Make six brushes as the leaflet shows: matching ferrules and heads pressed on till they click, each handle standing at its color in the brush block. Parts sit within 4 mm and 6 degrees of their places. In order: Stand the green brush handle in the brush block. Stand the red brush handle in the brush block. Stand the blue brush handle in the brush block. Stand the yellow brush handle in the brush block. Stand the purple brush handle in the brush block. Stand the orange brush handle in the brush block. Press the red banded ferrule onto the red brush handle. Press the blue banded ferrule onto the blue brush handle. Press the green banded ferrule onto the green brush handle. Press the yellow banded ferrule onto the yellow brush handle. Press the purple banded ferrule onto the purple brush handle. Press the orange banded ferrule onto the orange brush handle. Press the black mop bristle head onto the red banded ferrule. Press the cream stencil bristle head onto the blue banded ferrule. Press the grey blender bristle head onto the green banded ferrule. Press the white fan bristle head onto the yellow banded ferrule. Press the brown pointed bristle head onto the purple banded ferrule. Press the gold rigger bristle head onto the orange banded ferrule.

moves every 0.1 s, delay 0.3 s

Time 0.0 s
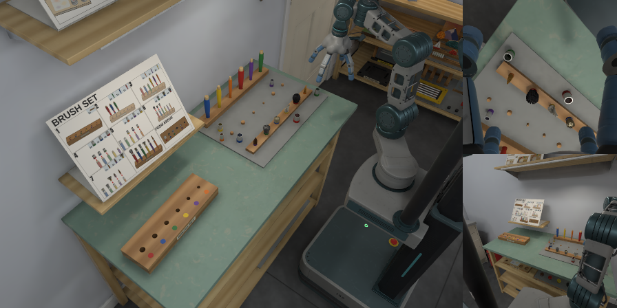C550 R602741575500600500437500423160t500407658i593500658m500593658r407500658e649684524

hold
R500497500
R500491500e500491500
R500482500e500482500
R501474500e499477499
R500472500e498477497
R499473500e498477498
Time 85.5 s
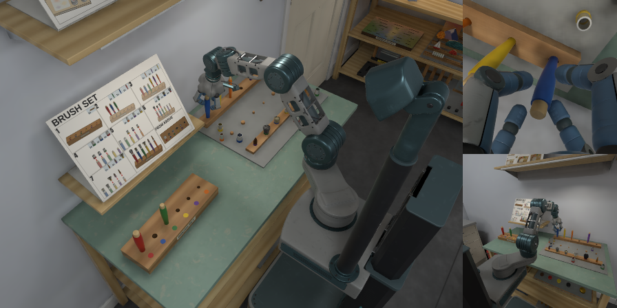C550 R476763551484595527414500449027t500479659i537500657m500525656r463500658e540683490

Rt500513494
Rm500490496
Rt500510495
R501497500m500488495
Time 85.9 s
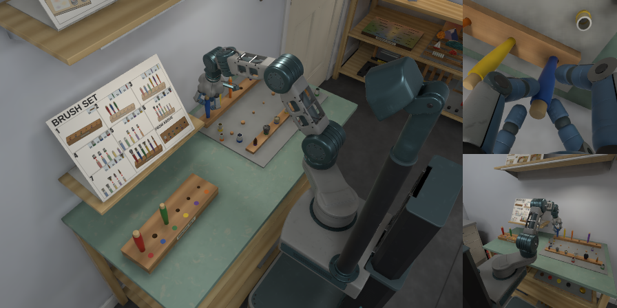C550 R476763551484595527414500449018t500488657i537500657m500525657r463500658e540683490

R501492500
R501482500
R501474499
R505468495500499500500e510493494
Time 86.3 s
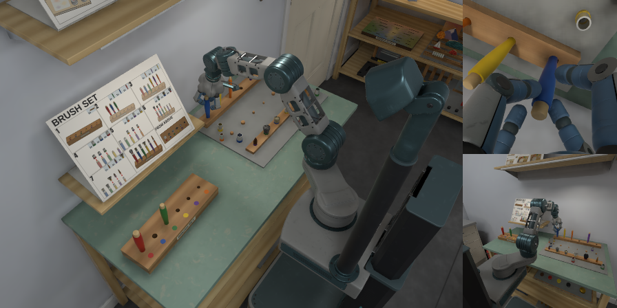C550 R476762551484595526414500449017t500489657i537500657m500526658r463500658e540683489

R512468489500497500500
R523475480500495500500
R529483472500492499500
R533488469500491499500
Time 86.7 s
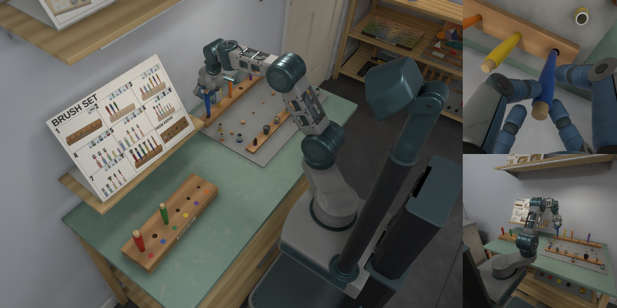C550 R477751549484595526414500448017t500489657i537500657m500526658r463500658e545679487

R532491468500491500500
R526494464499492500500
R518496459499492499500
R511498455499492499500
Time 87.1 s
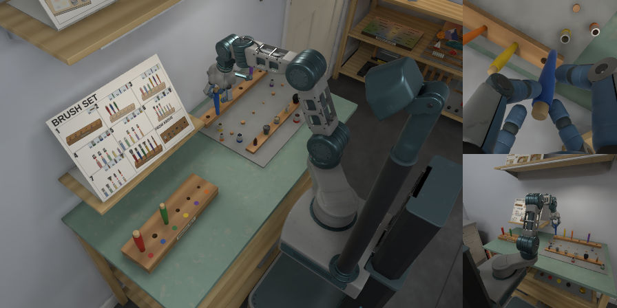C550 R490744538481595525421501439017t500489657i537500657m500526658r463500658e562671478

R507500453499492499500
R507500452499492499500
R507499451499491500500
R507499451499492500500
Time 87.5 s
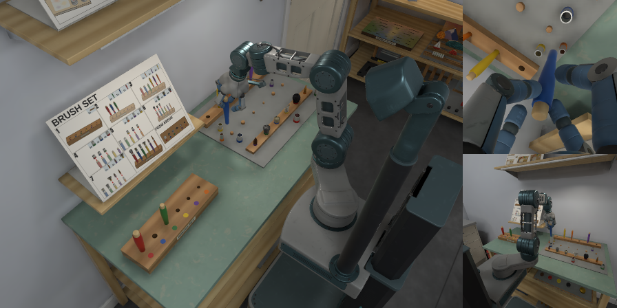C550 R497742520478595523429500430017t500490657i537500657m500526658r463500658e574667469

R506500452499492499500
R504501452500492499500
R502500451500492500500
R500499453499492500500
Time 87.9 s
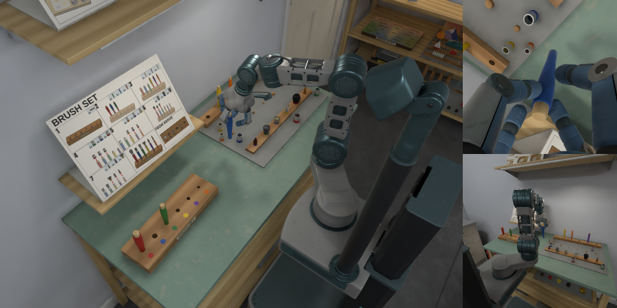C550 R500742499475595520437500422017t500490657i537500657m500526658r463500658e584666464

R495500456499491499500
R487500458499490499500
R480500458499490499500
R476499459499490500500
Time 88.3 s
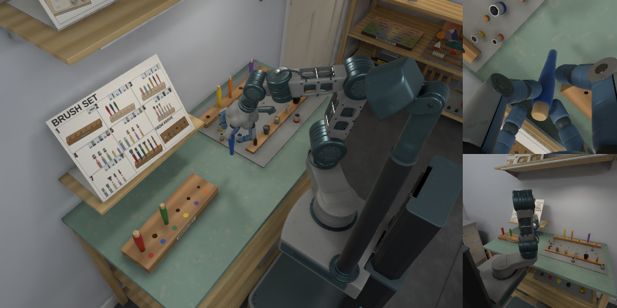C550 R501742479473595518447501415017t500490657i537500657m500526658r463500658e588667465

R475499461500490500500
R476500461500490500500
R476501460499490500500
R476501460499490500500
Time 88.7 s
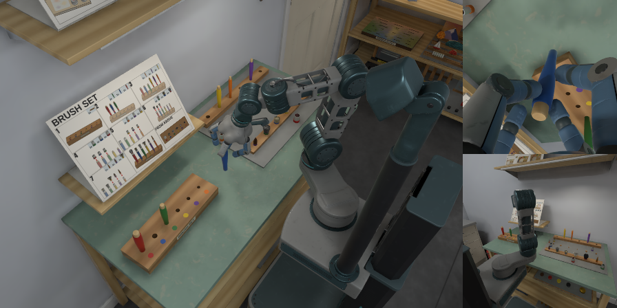C550 R493742461472595513460501408017t500490657i537500657m500526658r463500658e579667465

R476501459500490500500
R476501459500490501500
R475501460500490501500
R476500460499491500500
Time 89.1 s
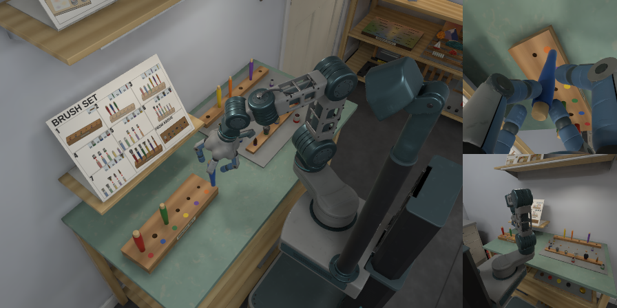C550 R482742444471595509474501403017t500490657i537500657m500526658r463500658e566666460

R476499459499491500500
R476499458500490501500
R476500457500490501500
R474500459500490501500e471508478
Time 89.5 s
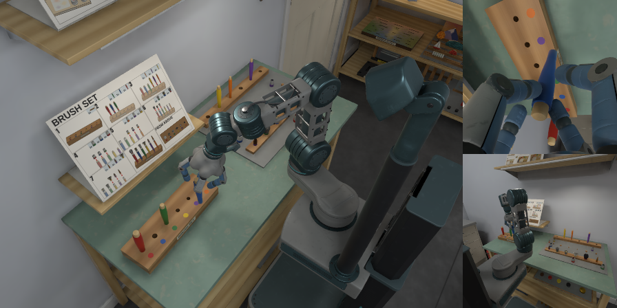C550 R472742426470595504488501401017t500490657i537500657m500526658r463500658e553667452

R472500463500490501500
R469500477499492501500
R463499489499495500500
R457500502500497500500
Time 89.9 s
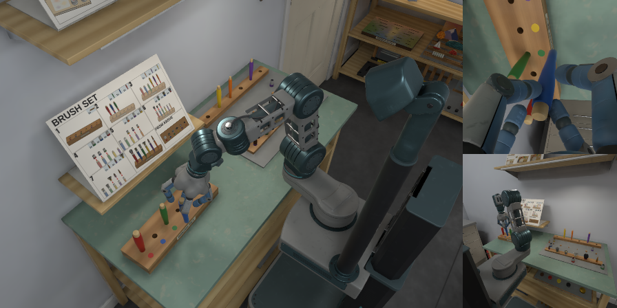C550 R461742408469595500503501400017t500490657i537500657m500526658r463500658e541669442

R457502509500498501500
R465509509499498501500
R477517507
R488521504
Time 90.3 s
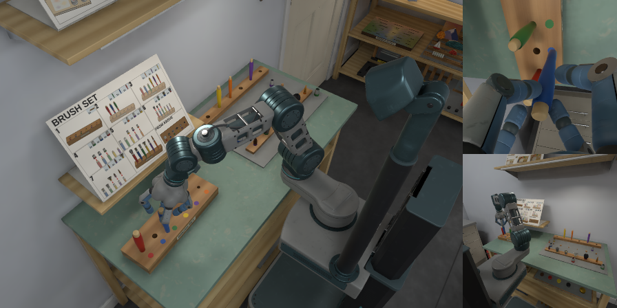C550 R445742405470595498510501400017t500490657i537500657m500526658r463500658e527674436

R496521502
R500516502
R501511501500500501500
hold
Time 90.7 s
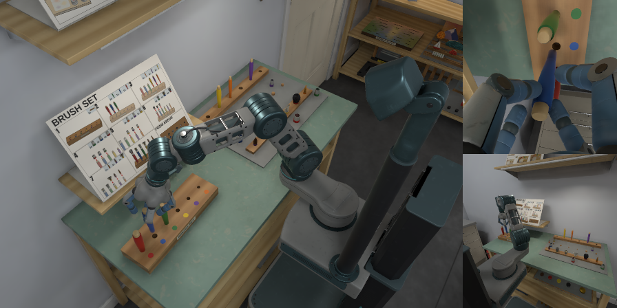C550 R436750407470595497511500401017t500490657i537500657m500526658r463500658e521677436

hold
hold
hold
R500500500
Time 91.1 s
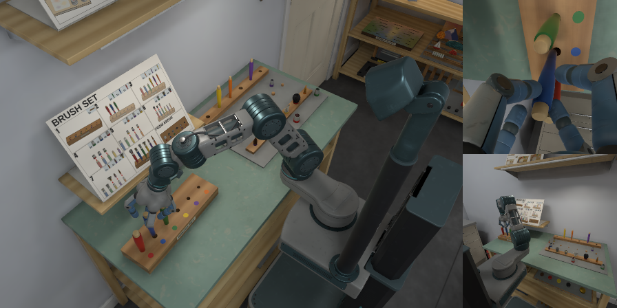C550 R436754407469595497511500401017t500490657i537500657m500526658r463500658e521677436

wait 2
R501500501
R501500501499500500500
R502501502497500500500
R503502502496500500500
R503501502496500500500
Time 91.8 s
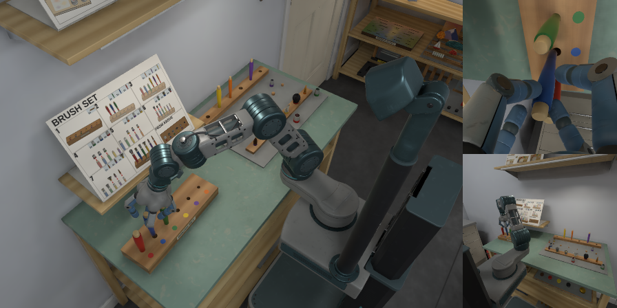C550 R436754407469595496511500401017t500490657i537500657m500526658r463500658e522677437

R502501502
hold
hold
hold
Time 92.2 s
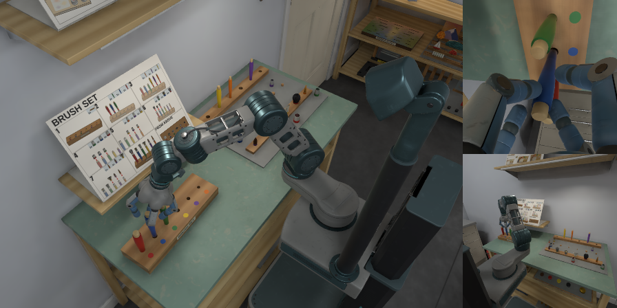C550 R437754408469595492511495401017t500490657i537500657m500526658r463500658e523677439

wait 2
R500500499
hold
R500501499
R500502499
R500504500
R500505500
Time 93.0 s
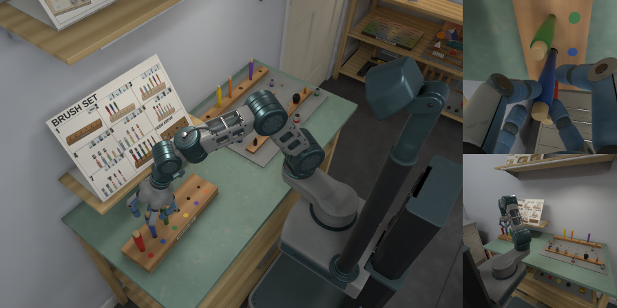C550 R437755408469595492511495401017t500490657i537500657m500526658r463500658e523677439

R500506500
R500507500
R500508501
R501509501
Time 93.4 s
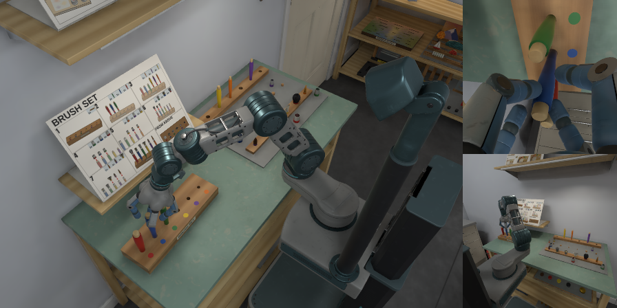C550 R437757407469595492511495401017t500490657i537500657m500526658r463500658e522678439

R500508501
R500507500
R500505500
R500503500
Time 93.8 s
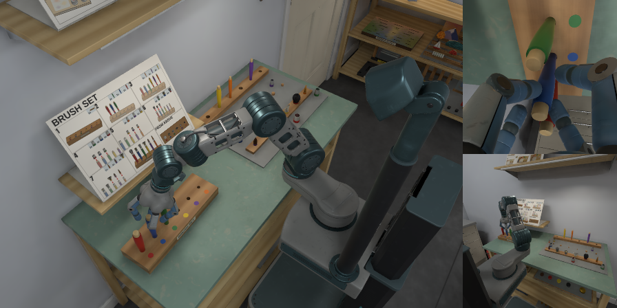C550 R437760408469595492511495401017t500490657i537500657m500526658r463500658e521678439

R500501500
hold
hold
Rt500504498m500494498
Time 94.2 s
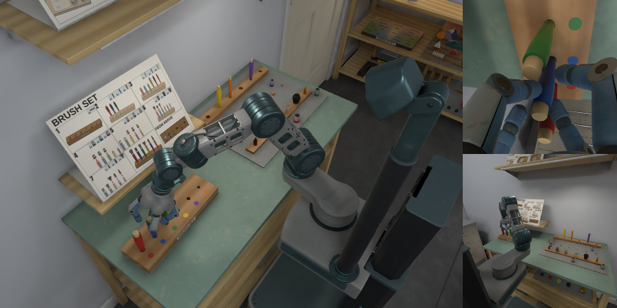C550 R437762408469595492511495401017t500490657i537500657m500526658r463500658e521679439

Rt500500499m500499500
Rt500498500i502500500m500502500r498500500
Rt500496500i505500500m500504500r495500500
R500498500t500483500i511500500m500510499r489500500
R501495499t500477500i511500500m500513499r489500500
R501490499t500479501i505500500m500507500r495500500
R500485499i498500500m500503500r502500500
R500480500i493500500m500499500r507500500
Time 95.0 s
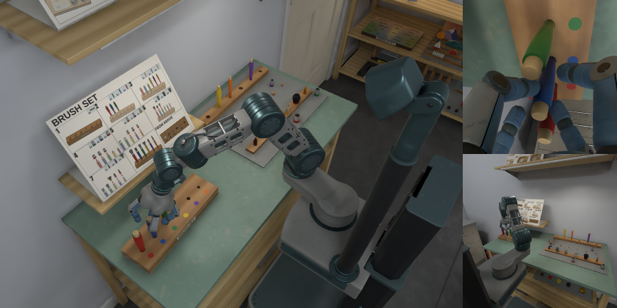C550 R437762408469595492511495401034t500479657i544500658m500533658r456500658e521678439

R500477501i491500500r509500500
R500476502i493500500r508500500
R499477501
R500482500
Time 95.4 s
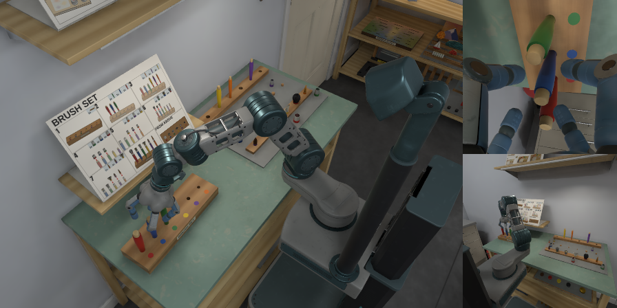C550 R437755407469595492511495401056t500463658i543500658m500538658r456500658e523677439

R500486500i499500500
R500490500
R500494500
hold
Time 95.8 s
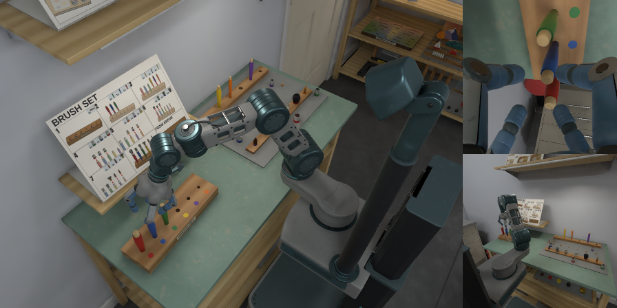C550 R437746408469595492511495401055t500463658i538500658m500537658r463500658e524675439

hold
hold
R503500502500501500500
R506499506500502500500
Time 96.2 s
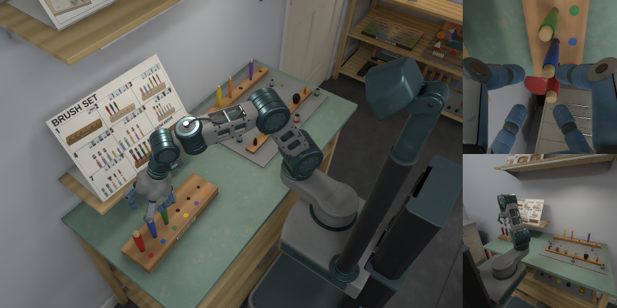C550 R437744408469595492511495401055t500463658i538500658m500537658r463500658e524675439

R512499512500504500500
R517499518500505499500
R523498526500507499500
R528497531501509500500
R530496533501510500500
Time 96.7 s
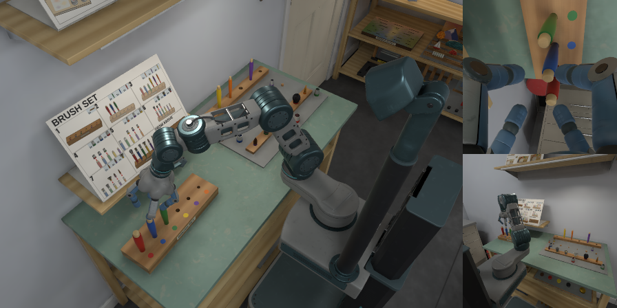C550 R441744411469595493507495400055t500463658i537500658m500537658r463500658e529673442

R529496533501509499500
R529498534501509499500
R531499534501510499500
R532498534501510499500
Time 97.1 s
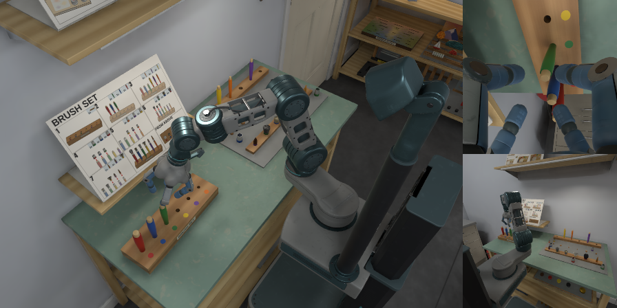C550 R452742425468595498494496400055t500463658i537500658m500537658r463500658e542669450

R531497534500510499500
R530497533500510499500
R531496533501510499500
R531497533501509499500
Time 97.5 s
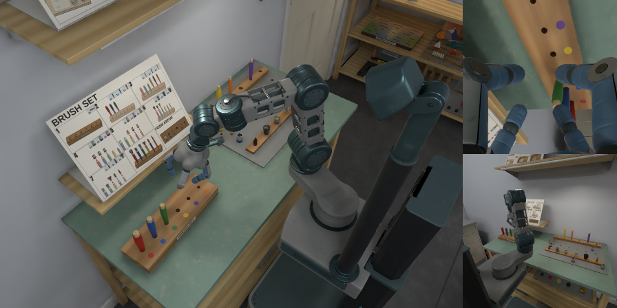C550 R465741439469595503480497402055t500463658i537500658m500537658r463500658e556667457

R531497533501509499500
R530498534501510499500
R529498534501510499500
R529498534501510499500
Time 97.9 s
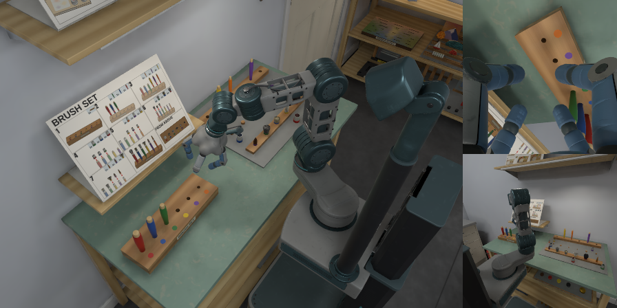C550 R478740454470595508466497406055t500463658i537500658m500537658r463500658e569666462

R530498535501510499500
R529499535501510499500
R526499535501510499500
R521499537501509499500
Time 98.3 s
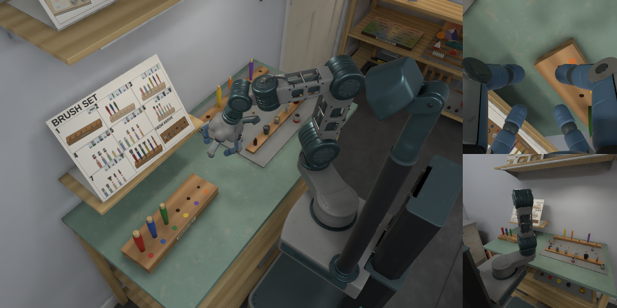C550 R491739469472595514453499412055t500463658i537500658m500537658r463500658e582667464

R516499539500509499500e508498500
R509500540500509500500
R503501541501509500500
R495502542501509500500
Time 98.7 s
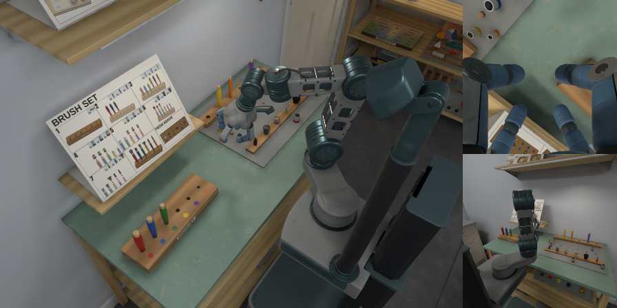C550 R501739485475595518441500419055t500463658i537500658m500537658r463500658e588667464

R492503544500509500500
R493502546500508500500
R493502545501508500500
R492502544501508501500
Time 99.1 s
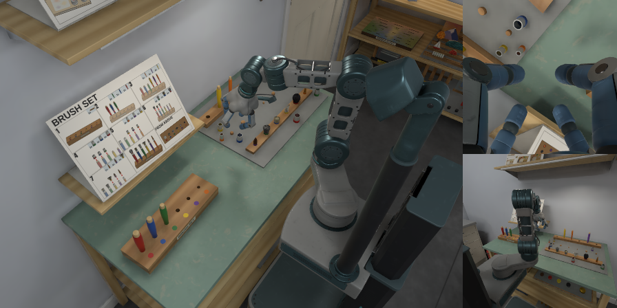C550 R502739503478595521431500428055t500463658i537500658m500537658r463500658e581666465

R491502543501509501500
R492502544501509500500
R490502544501508500500
R490501544501508500500
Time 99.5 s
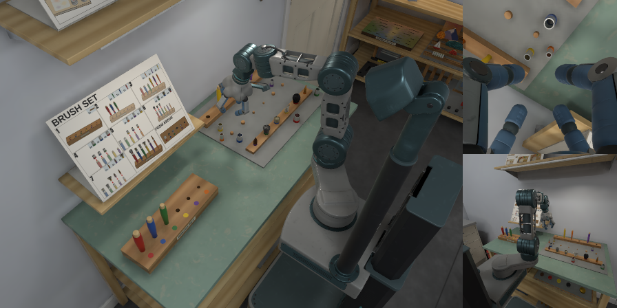C550 R499740522480595523423500437055t500463658i537500658m500537658r463500658e571668472

R491501544501509501500
R490502543501509501500
R490504543501508500500
R489508539501506500500
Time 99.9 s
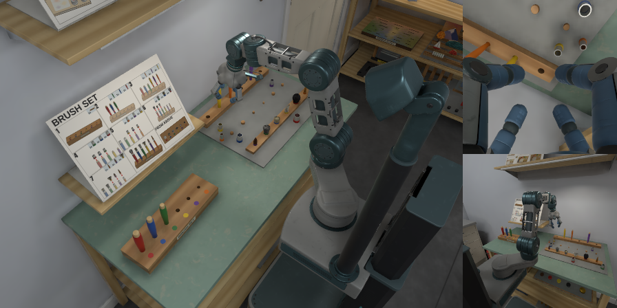C550 R495741541484595525415500447055t500463658i537500658m500537658r463500658e559672481

R489512534501504501500
R491513526
R493512519
R495509512501500500500
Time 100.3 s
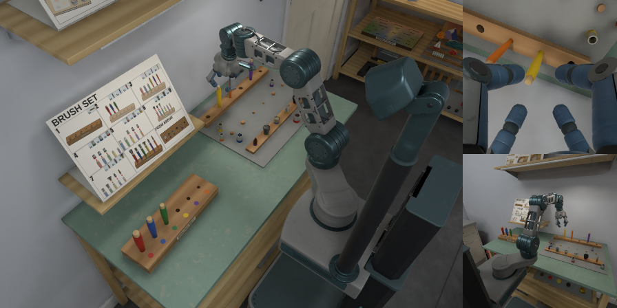C550 R490744559487595527410500456055t500463658i537500658m500537658r463500658e548679491

R497506507
R498503503
hold
hold
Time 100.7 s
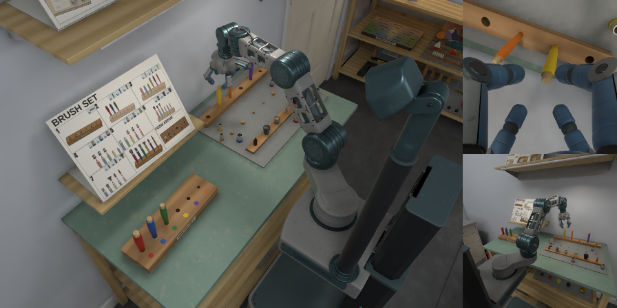C550 R488748566487595527410500457055t500463658i537500658m500537658r463500658e544683495

hold
R500501500
R500504500
R500508499
R500511499
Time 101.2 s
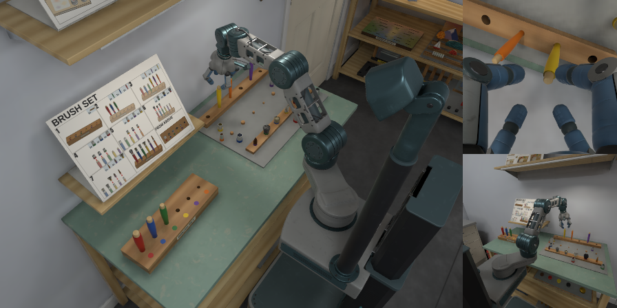C550 R487749567487595528410500457055t500463658i537500658m500537658r463500658e544684495

R500515499
R500518499
R499518500e502506503
R500516500
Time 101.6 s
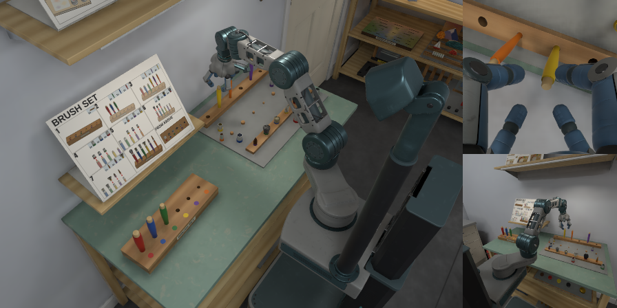C550 R488754566487595528410500457055t500463658i537500658m500537658r463500658e544684496

R501514500
R500511500
R499507500
R500504500
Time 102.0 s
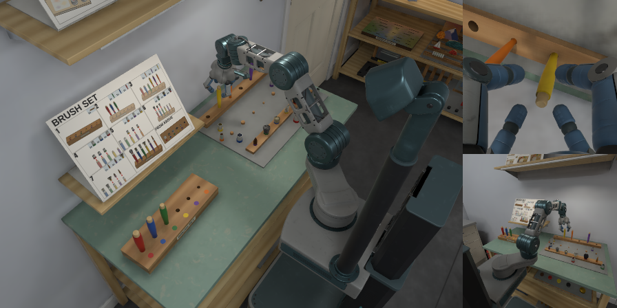C550 R488761566487595528410500457055t500463658i537500658m500537658r463500658e545686497

hold
hold
R500500500
hold
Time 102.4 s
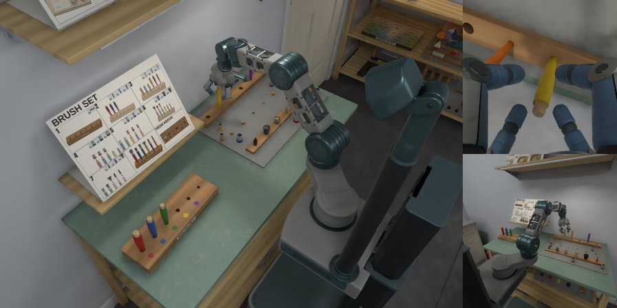C550 R487763566487595528410500457055t500463658i537500658m500537658r463500658e545686497

Rt500509501m500495501
Rt500506502m500496501
Rt500506502m500493499
Rt500508500m500491498
Rt500510499m500491498
Rt500511498m500492498
Rt500511498m500493499
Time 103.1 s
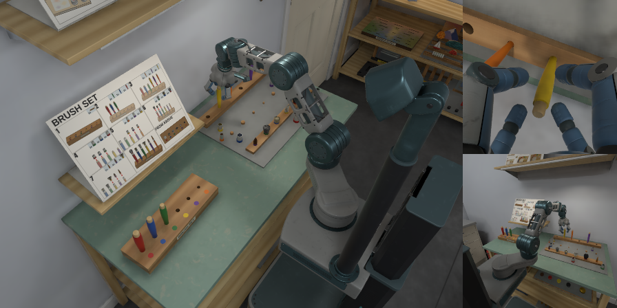C550 R487763566487595528410500457043t500470660i537500658m500532658r463500658e545686497

Rt500511497m500493498
Rt500512496m500493498
Rt500512496m500492498
Rt500512495
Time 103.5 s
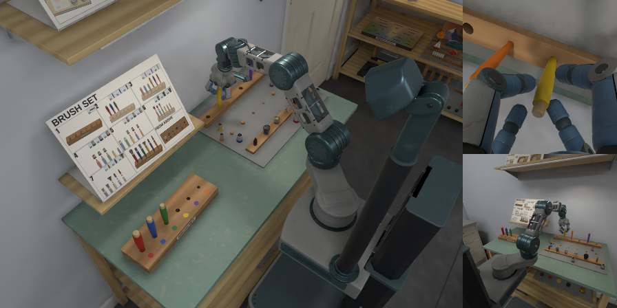C550 R487763566487595528410500457020t500483657i537500658m500523656r463500658e545686497

Rt500513494
Rm500490496
Rt500510495m500489495
R500496500t500508496m500487494
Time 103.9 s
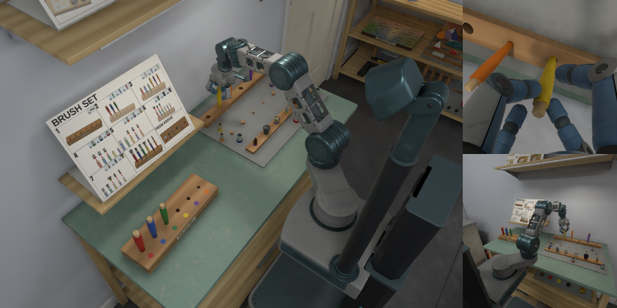C550 R487763566487595528410500457014t500490656i537500658m500523657r463500658e545686497

R500491500
R500483499
R501475498
R504469494500499500500
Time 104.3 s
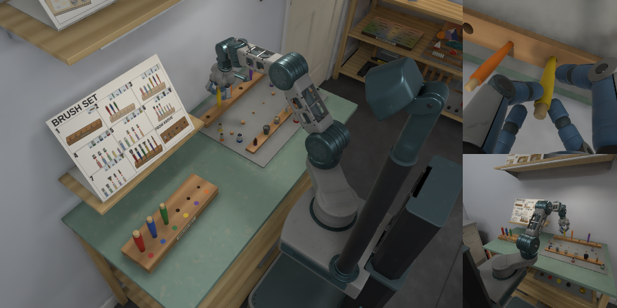C550 R487762566487595528410500457013t500492656i537500658m500525658r463500658e545686497

R508469487500497500500
R515475476499494501500
R521482467498492502500
R525487462498491502500
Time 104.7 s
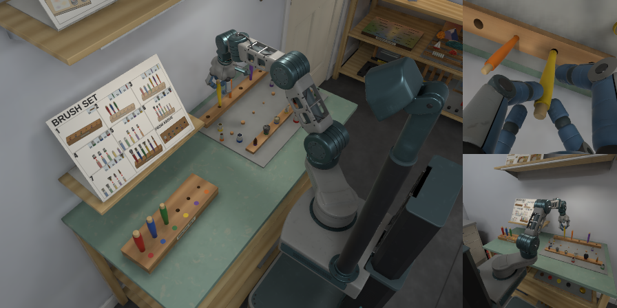C550 R488751564486595528410500456013t500492656i537500658m500525658r463500658e548682493

R524490460498490502500
R518493459498490501500
R512495458498491501500
R503498455499491500500
